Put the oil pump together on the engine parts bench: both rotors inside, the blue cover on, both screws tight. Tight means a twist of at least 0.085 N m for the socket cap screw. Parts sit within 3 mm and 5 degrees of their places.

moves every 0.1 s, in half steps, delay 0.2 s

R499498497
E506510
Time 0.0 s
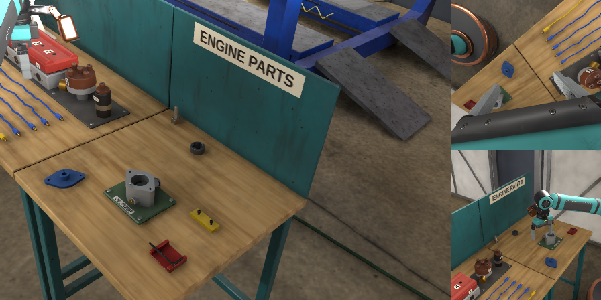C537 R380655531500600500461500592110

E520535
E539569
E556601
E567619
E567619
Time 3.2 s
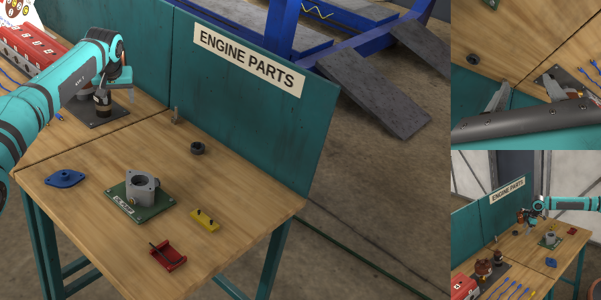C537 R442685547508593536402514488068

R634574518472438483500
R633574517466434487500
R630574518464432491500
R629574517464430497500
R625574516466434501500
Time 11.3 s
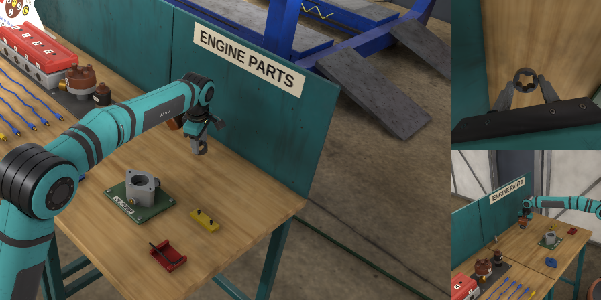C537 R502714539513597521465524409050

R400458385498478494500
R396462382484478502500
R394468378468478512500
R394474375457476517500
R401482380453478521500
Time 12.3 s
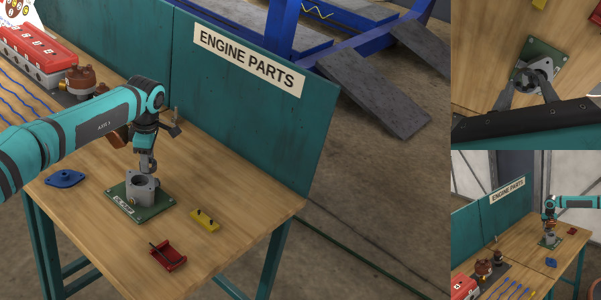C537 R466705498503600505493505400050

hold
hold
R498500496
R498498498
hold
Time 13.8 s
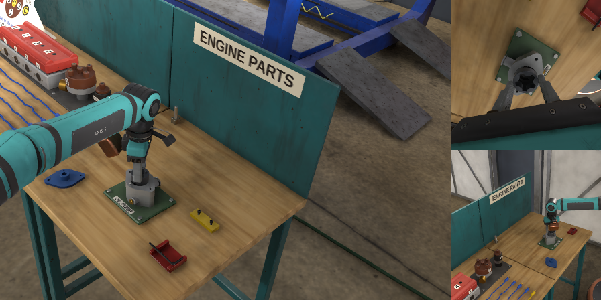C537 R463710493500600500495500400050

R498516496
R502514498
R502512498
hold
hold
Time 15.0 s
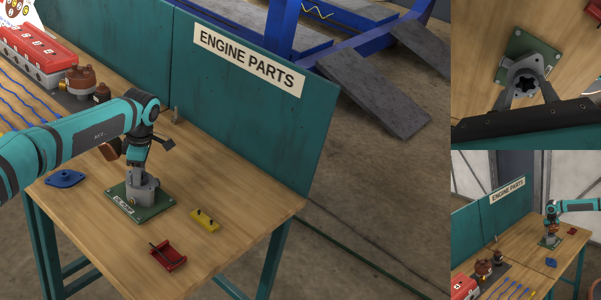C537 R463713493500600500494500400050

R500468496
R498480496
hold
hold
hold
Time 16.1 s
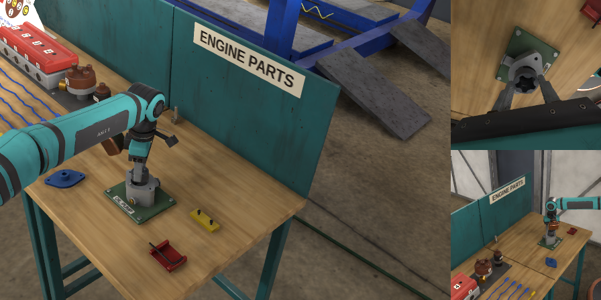C537 R463709493494600500494500400050

hold
hold
hold
hold
hold
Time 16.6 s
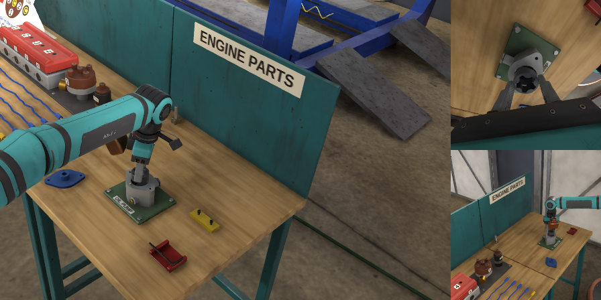C537 R463709493488599501494500400050

R498498498
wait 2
R500502496
R500506496
R500510496
R498514498
R498516498
R498516498
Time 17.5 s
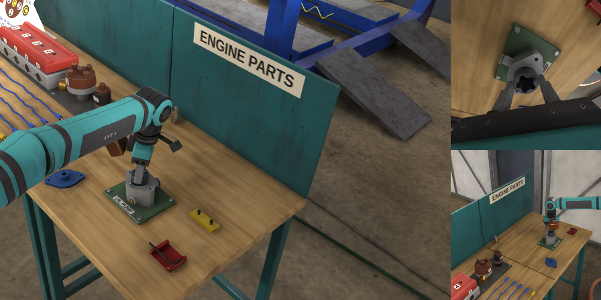C537 R463711493488599501494500400050

R500514498
R498512498
hold
hold
R498502496500500502515
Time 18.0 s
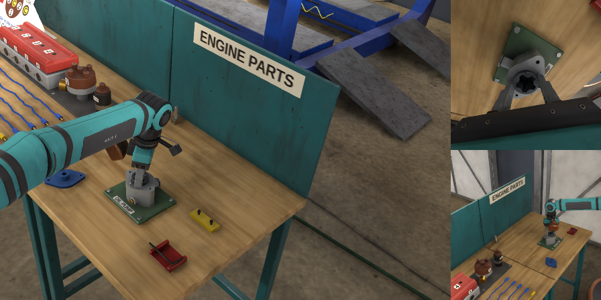C537 R463714493488599501494500400050

R498502496500500502510
hold
hold
hold
hold
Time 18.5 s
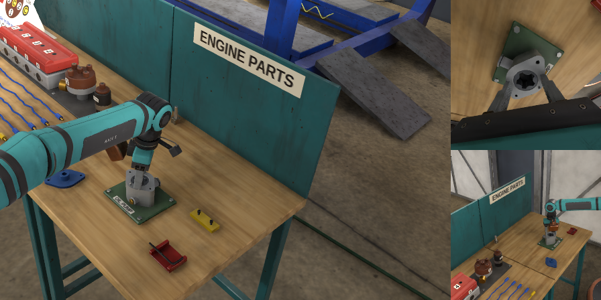C537 R463714493488599501494500400060

R500486498
R500476504504498496500
R506464530515492485500
R513460559529486472474
R522462599538480458500
R529466627543476451500
R529472646536474452500
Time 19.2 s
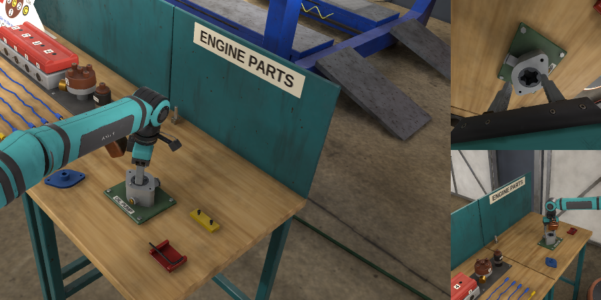C537 R464710497493600506498506400059

R529480654528474457500
R528486655516476463500
R527490653504478468500
R527494651497480473500
R525498651491482477500
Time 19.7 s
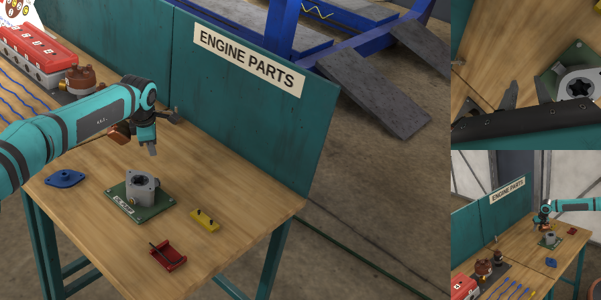C537 R469706523518594527518524405034

R525500649487482478500
R523502649486482477500
R524504647489482475500
R524504648492482474500
R527506647496482473500
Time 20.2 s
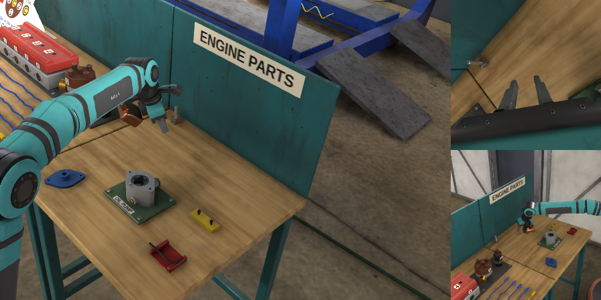C537 R475706552530592525533514407034

R526506645500482470500
R524508638502484470500
R521508623503486475500
R517510603504490479500
R515510583503492486500
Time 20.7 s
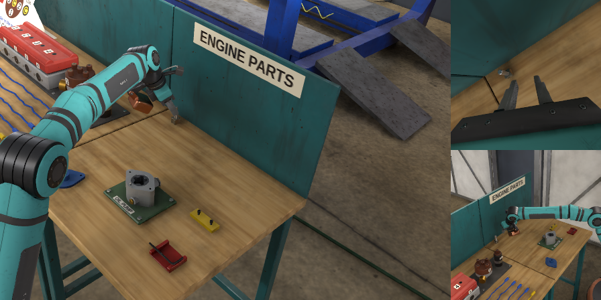C537 R480708581543587525545504411034

R509510558
R506508538
hold
hold
hold
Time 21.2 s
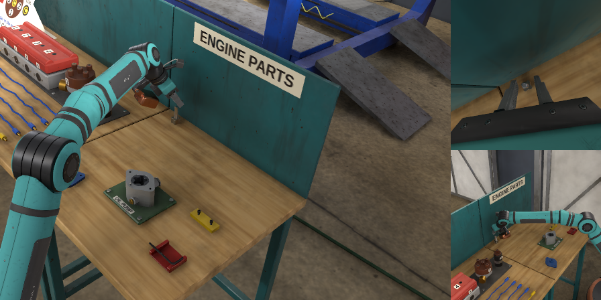C537 R482710597549582529550500413034

hold
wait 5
R499502497
R497510498
R495524497
R492538498
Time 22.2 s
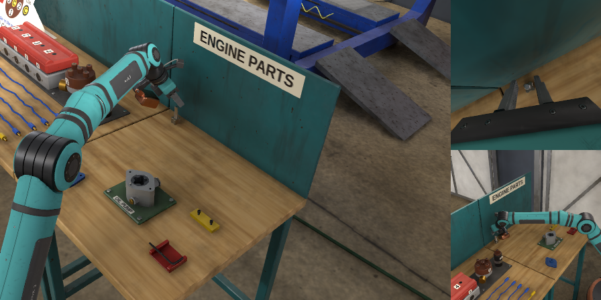C537 R483711598549582529550500414034

R495546497
R497544498
R499536497
R499524497
hold
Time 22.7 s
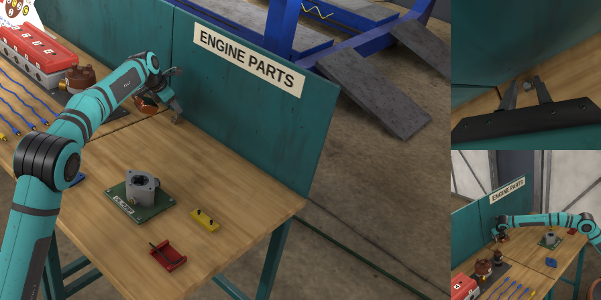C537 R482719598549582529550500414034

hold
hold
R499498497500500500466
hold
hold
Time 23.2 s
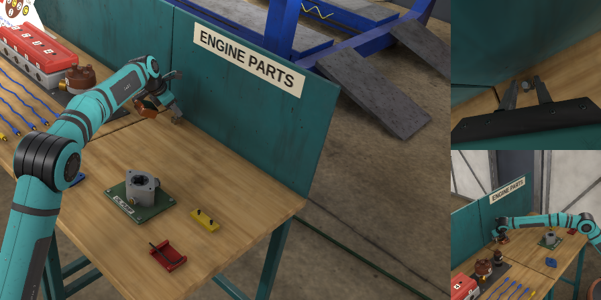C537 R482721598549582529550500414034

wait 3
R499488497
R499480497
R499462497
R499448497
R499446497
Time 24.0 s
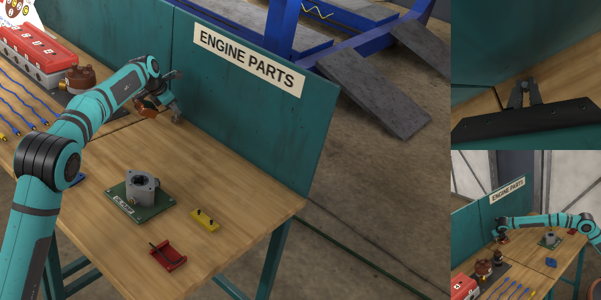C537 R482721598549582529550500414013

R499452497
hold
hold
R498490499
hold
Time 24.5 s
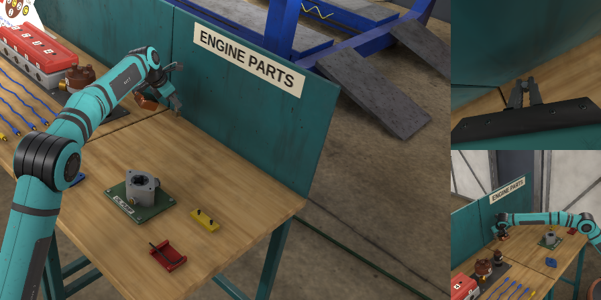C537 R482713598549582529550500414013

hold
hold
R496488486
R494482474499498497500
R490470446499496497500
R486462420
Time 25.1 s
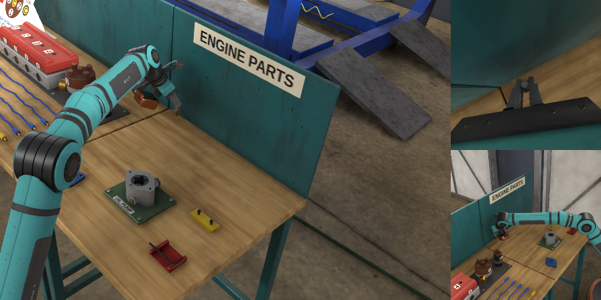C537 R482712598549582529550500414013

R481454391498496499500
R477448370500496500500
R476448357497496501500
R474448351
R474452349499498502500
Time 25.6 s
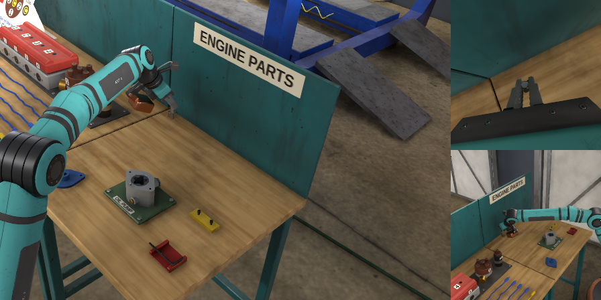C537 R479705581550581530553499415013

R473454348500498500500
R474456346500498500500
R473460345
R473464345
R474468345
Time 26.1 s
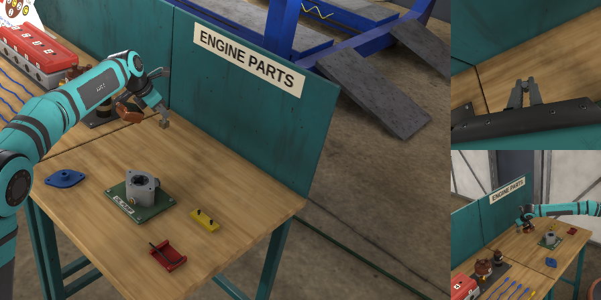C537 R474697552549582531554499416013

R475472343500498500500
R474476342
R473484344
R472494345
R476510359501500503500
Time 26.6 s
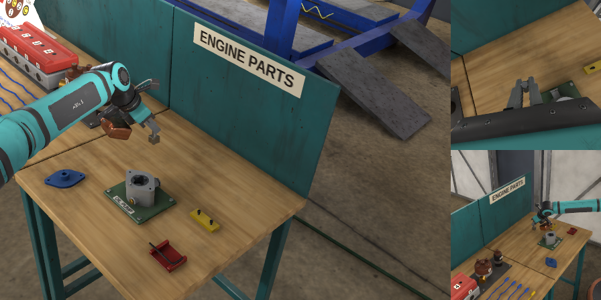C537 R470692523549581532555499417013

R479526373501502503500
R483540402
R488548432
R491544458
R495534478
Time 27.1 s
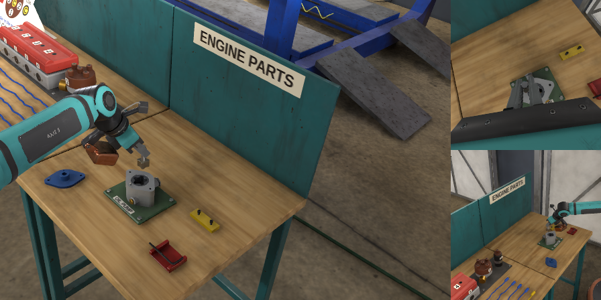C537 R466696498548582532555500416013

hold
hold
hold
R499498497
hold
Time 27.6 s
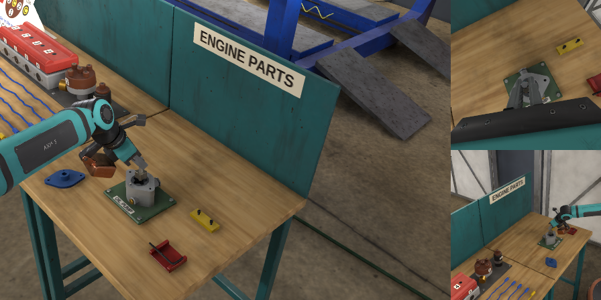C537 R465701495548582531555500416013

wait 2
R498500496
R498506496
R498512496
R498516499501500498500
R498520499
R498524499
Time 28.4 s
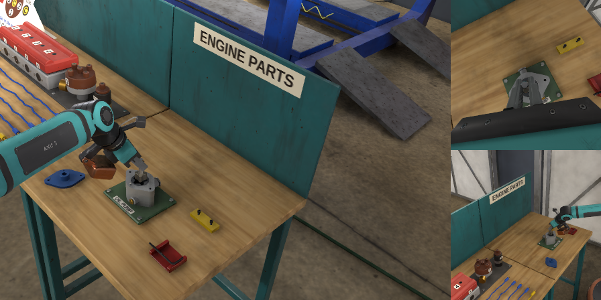C537 R465703495548582531555500416013

R499524497
R499522497
R499518497
R499512497
hold
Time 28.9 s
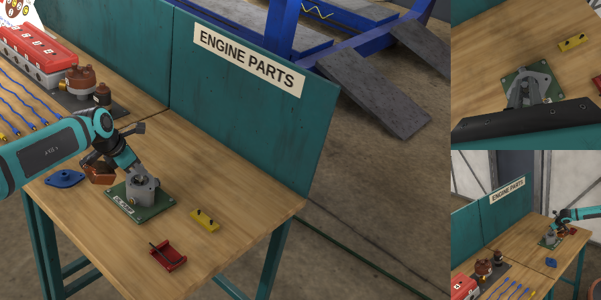C537 R465708495548582532555500416013

hold
hold
R498498499502500501520
hold
hold
R499498497500500500500
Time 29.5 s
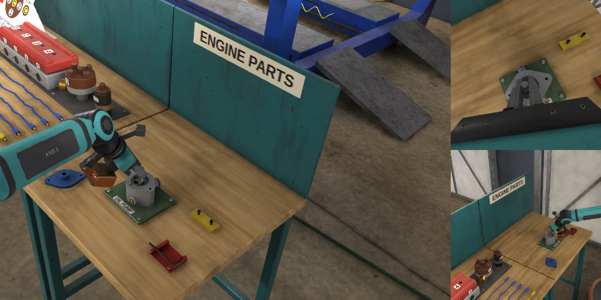C537 R465709495548582532555500416020

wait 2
R499486497
R499472497
R497446498502502501500
R494428498504508505500
R484428499512530518500
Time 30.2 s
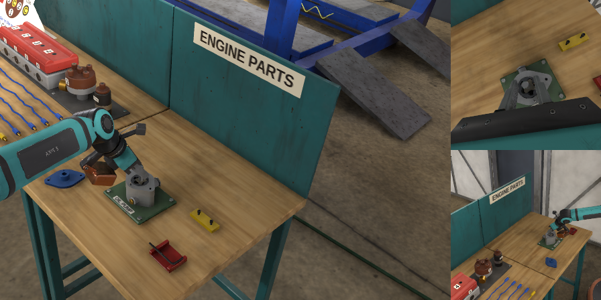C537 R465707495548582532555500416033

R473440502522552528515
R462462505528572540500
R454478506530584544500
R445492509530590545500
R438502510529592544500
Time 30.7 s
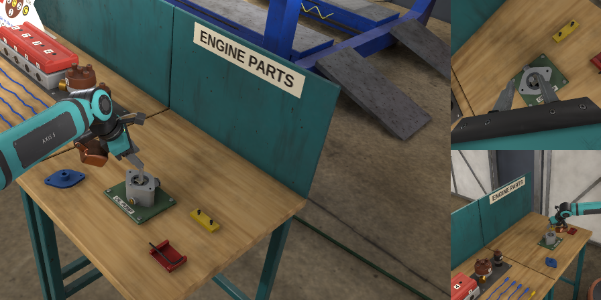C537 R461696495544585529529517406048

R431510511526594543500
R426516511526594543500
R423522514528594540500
R419526517530594538500
R414530517531594538500
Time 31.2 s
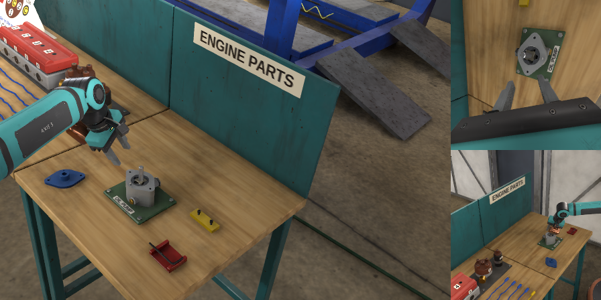C537 R449698498533592521463533413048

R412534519532594538500
R412538519529594539500
R411540518525596539500
R412542518516596541500
R415542515510596542500
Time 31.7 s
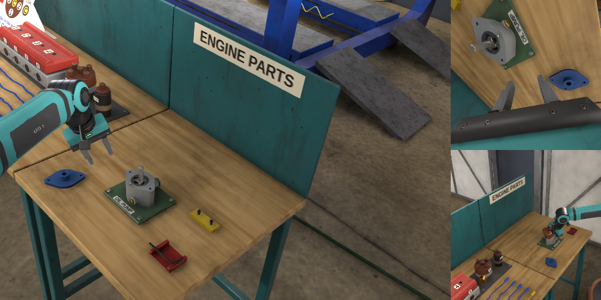C537 R433704502523595523413530460048

R419542513499596541500
R423542509491596537500
R428542509483588533500
R432540507480580526500
R437538506479564521500
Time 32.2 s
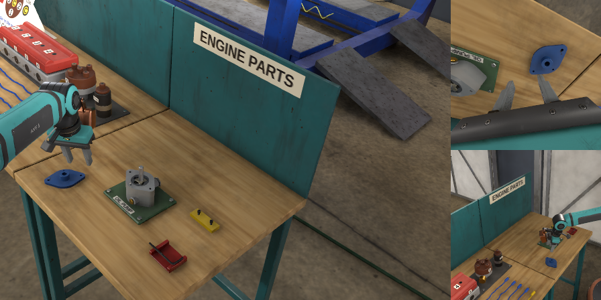C537 R417713505510598515403506523048

R446536505482550514500
R459532503487532509500
R472524501
R484514498
hold
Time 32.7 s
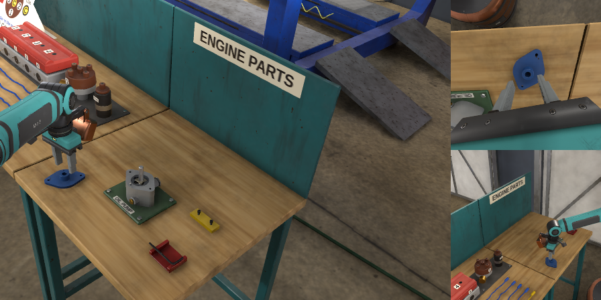C537 R407721507501600501418500557048

hold
hold
R499498498
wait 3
R499504498
R500514497
R500528497
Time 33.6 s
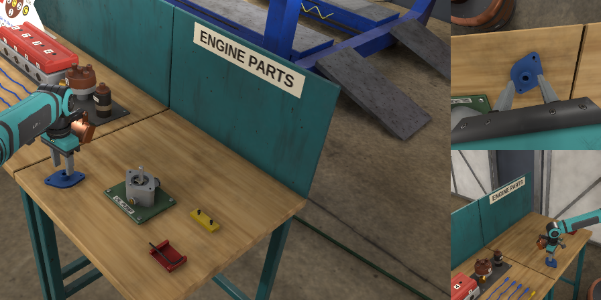C537 R405722507500600500419500558048

R500536497
R500534497
R499526498
R498516497
hold
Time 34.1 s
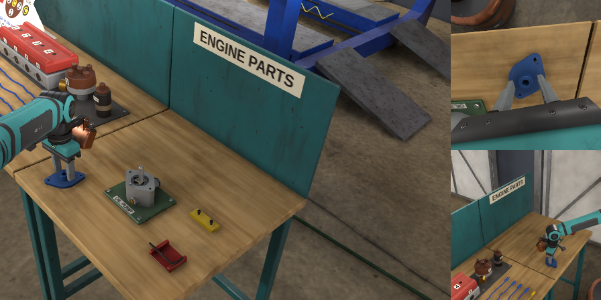C537 R406728507500600500419500558048

hold
R500498497
R500498497500500500460
R500498497500500500460
R499498498500500500462
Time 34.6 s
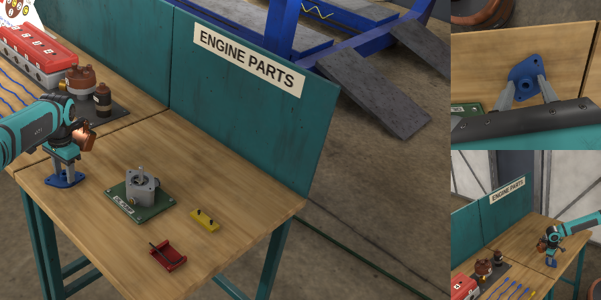C537 R406730507500600500419500558047

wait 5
R499490498
R499480498
R499464498
R500448497
R499448496
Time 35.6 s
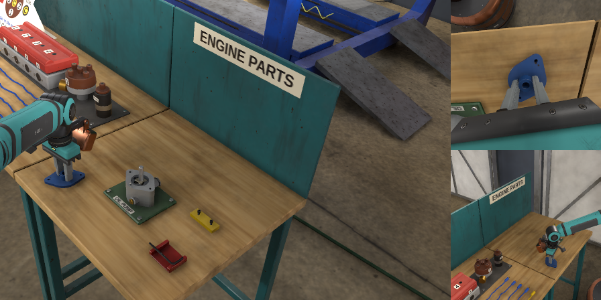C537 R406729507500600500419500558028

R500452497
R499468498
R499480498
hold
hold
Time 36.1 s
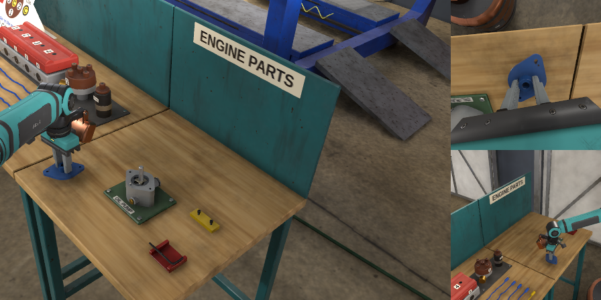C537 R406721507500600500419500558028

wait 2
R503490498503494500500
R508486497507484500500
R515480497513468498500
R525474498521452495500
R537466496529436489500
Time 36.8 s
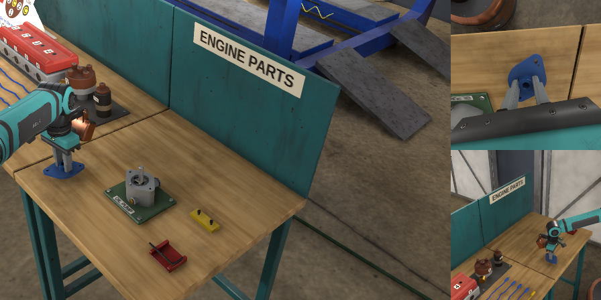C537 R406720507500600501417500556028

R550458496535422484500
R564450492536414478500
R578444489534410473500
R591440484527408467500
R601436480518406463500
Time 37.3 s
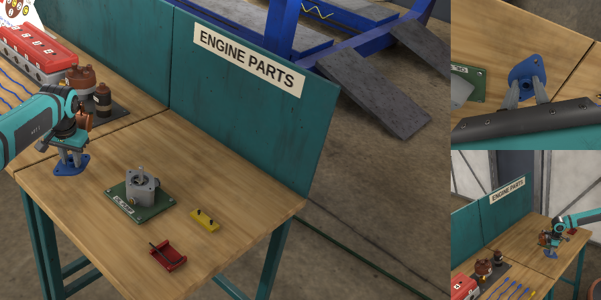C537 R413715507503598519402499518028

R610436475505406460500
R615436471493406462500
R616442468479406468500
R611448467468406474500
R603454467462408482500
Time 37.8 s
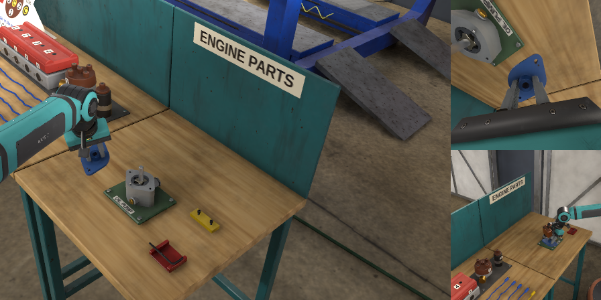C537 R433704503508594532412522458028

R594460469458412490500
R586468468459418498500
R578478470463428503500
R570492474471442504500
R558502478478458504500
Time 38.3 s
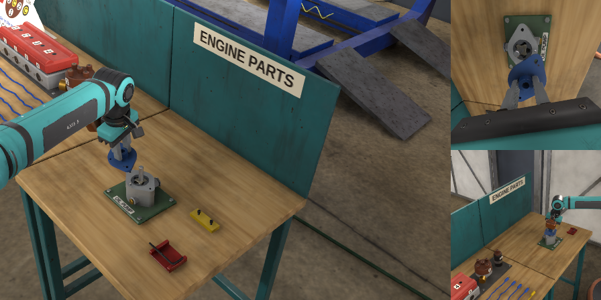C537 R452696497505599514455515412028

R540512486
R522512491
R509510494
hold
hold
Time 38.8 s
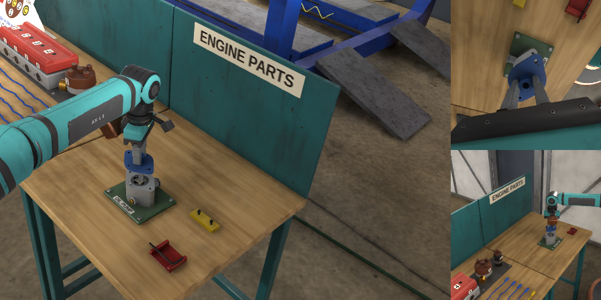C537 R463697494500600501481501402028

hold
hold
R500498498
R500502498
R500510498
R500514498
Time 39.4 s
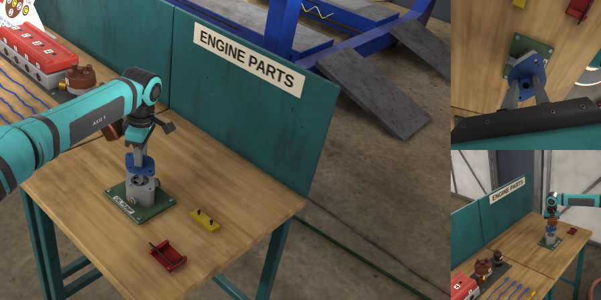C537 R463698494500600500482500402028

R499514496
R499512496
hold
hold
hold
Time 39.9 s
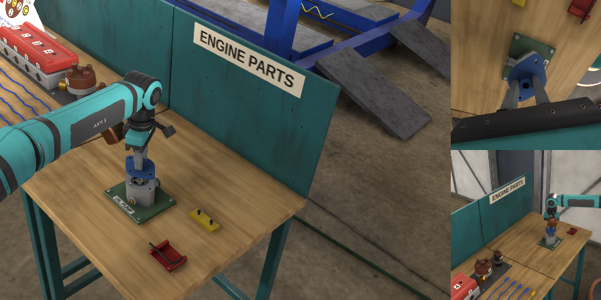C537 R464701494500600500482500402028

hold
R498502498
R498510498
R498522498
R500530498
R500532498
